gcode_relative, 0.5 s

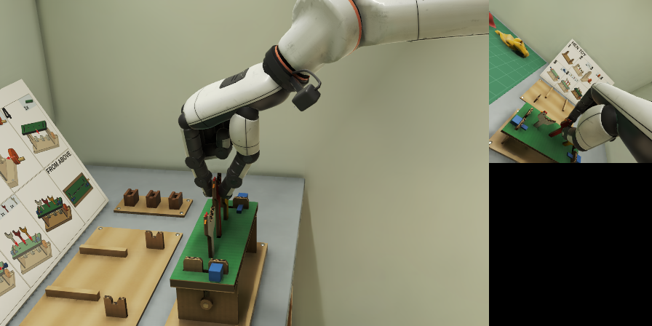R 548 -19 187, 11 -12 -99, 99 9 10, 0, tips 21 54 176, 23 77 178, 9 64 89, -14 61 79, -31 59 72. Base. Camera 301 630 534, 27 -87 -41, -96 -29 -1

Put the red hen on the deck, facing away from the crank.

G91 G1 X-0.1 Y-0.7 Z-3.5
